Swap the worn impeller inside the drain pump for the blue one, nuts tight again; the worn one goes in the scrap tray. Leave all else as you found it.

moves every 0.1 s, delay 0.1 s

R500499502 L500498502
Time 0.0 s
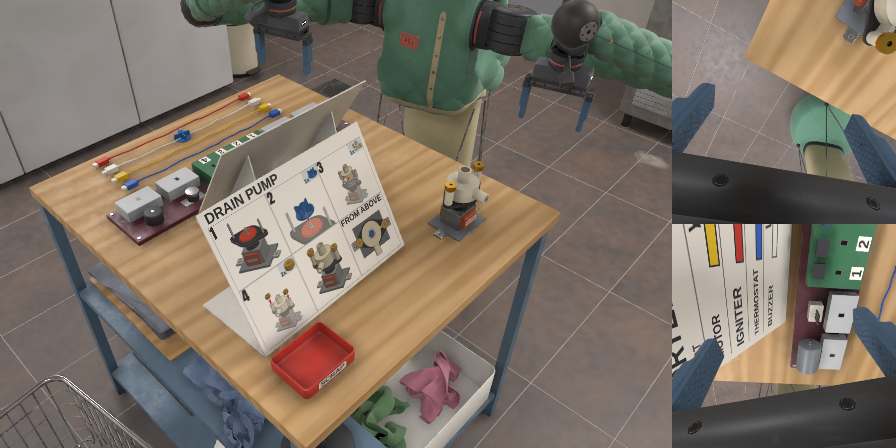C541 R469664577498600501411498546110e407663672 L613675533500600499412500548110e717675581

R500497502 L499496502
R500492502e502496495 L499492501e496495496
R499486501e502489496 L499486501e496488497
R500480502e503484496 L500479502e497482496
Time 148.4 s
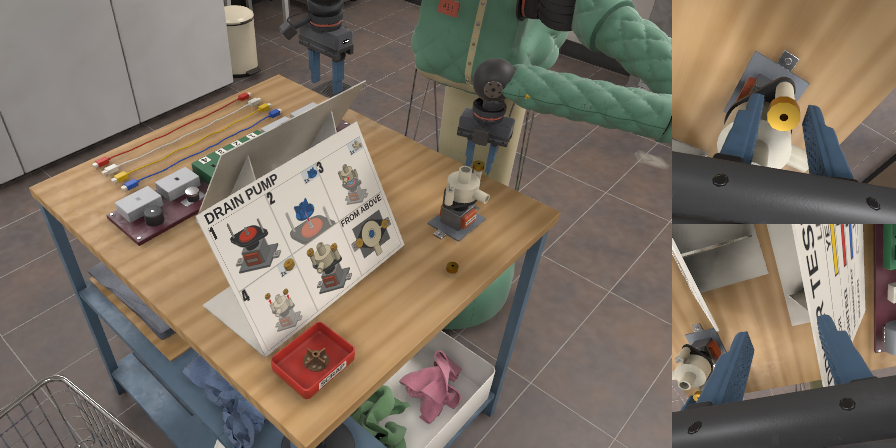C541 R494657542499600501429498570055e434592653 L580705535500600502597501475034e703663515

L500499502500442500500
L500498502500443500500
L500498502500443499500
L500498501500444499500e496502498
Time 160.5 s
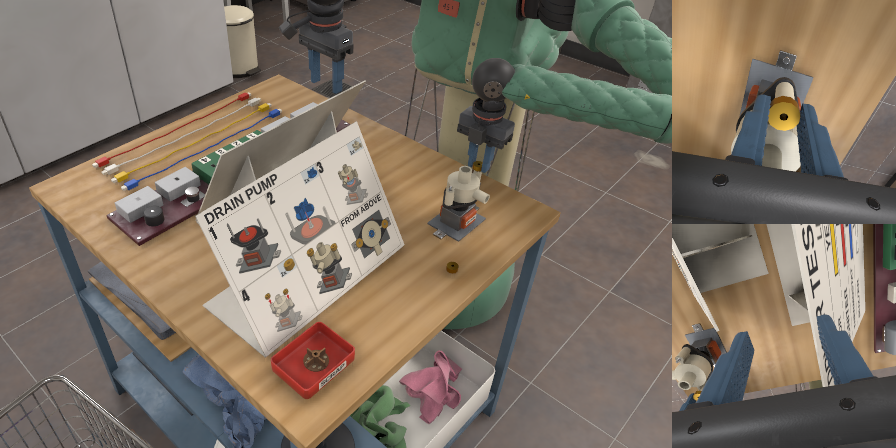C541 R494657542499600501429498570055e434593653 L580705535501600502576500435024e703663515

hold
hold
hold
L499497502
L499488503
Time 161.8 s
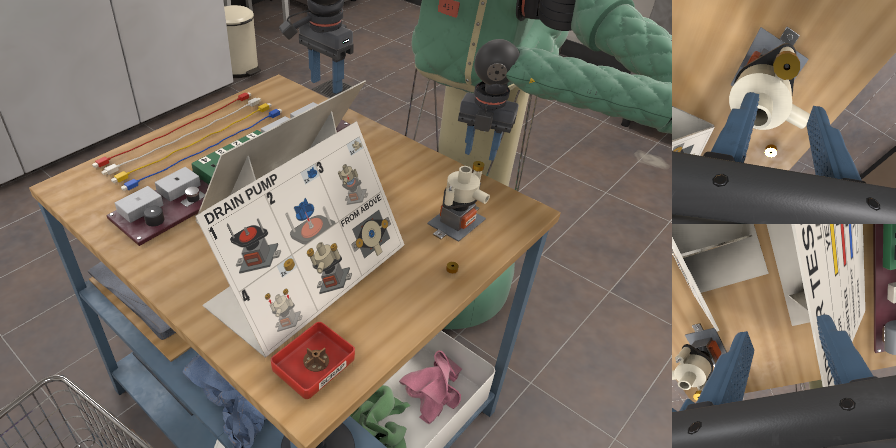C541 R494657542499600501429498570055e435593653 L577693526500600502596501471042e700659513

L486498464499449500500e484501494
L486498465499448499500e483500493
L486498465499448500500e482501493
L487499465499449500500e483504494
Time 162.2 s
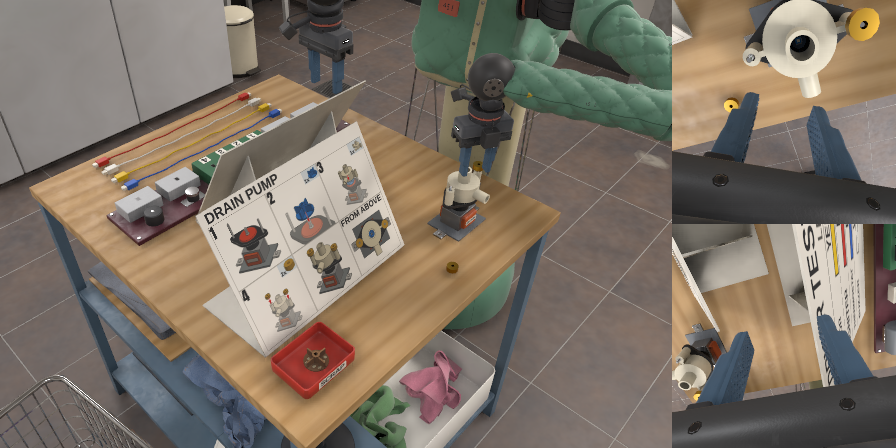C541 R494657542499600501429498570055e434593653 L570693510499600502590500544042e694659511

L487498463499448500500e479504493
L485502463500449500500e478505493
L484509464500450500500e476509493
L486514468499458500500e480509495
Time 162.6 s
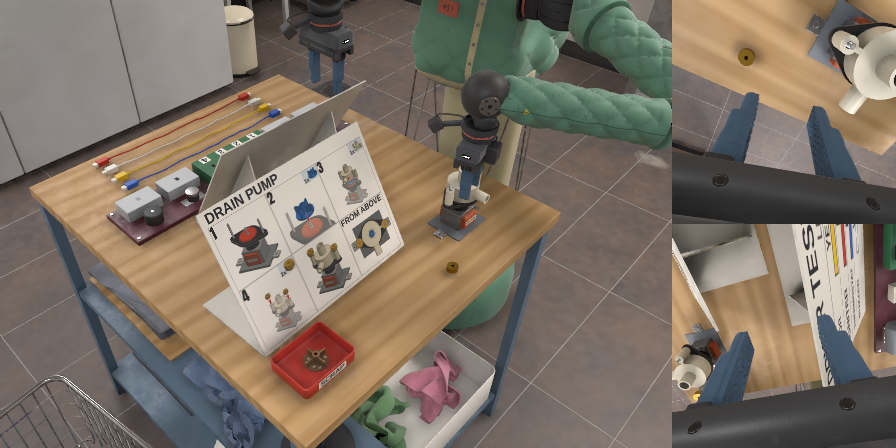C541 R494658542499600501429498570055e434593653 L565694495499600501543499590042e689660509

L490525475499466500500e483514497
L494535487499480500500e489517499
L496543496499491500500e492520500
L499546501499497500500e495521502
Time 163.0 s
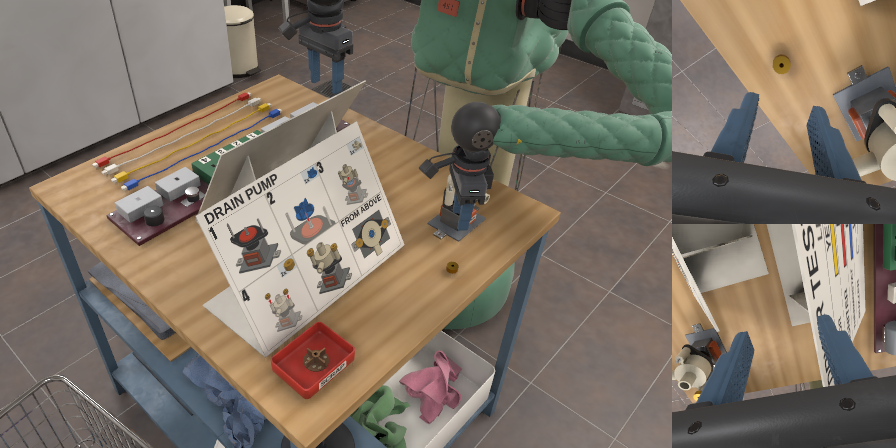C541 R494657542499600501429498570055e434592653 L560704484499600500495500600042e684663508

L500542502e496519502
L500533502e496515502
L500524502e495513501
L500509502
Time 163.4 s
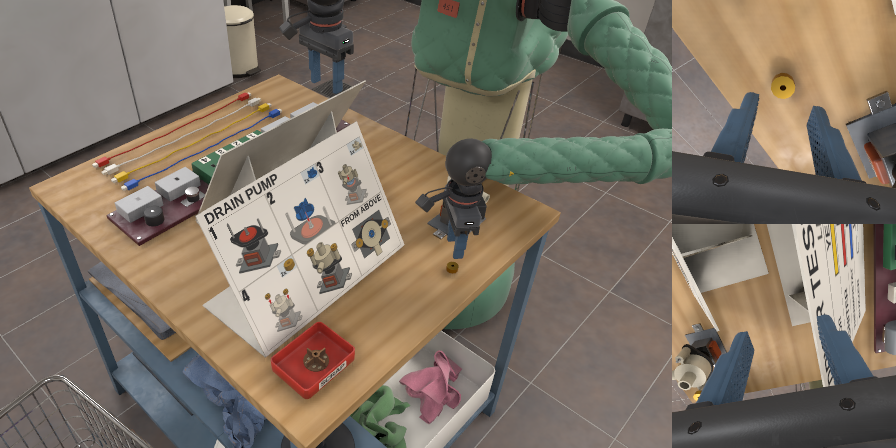C541 R494657542499600501429498570055e434593653 L560722483499600500493500600042e685671509

hold
hold
hold
L500505500
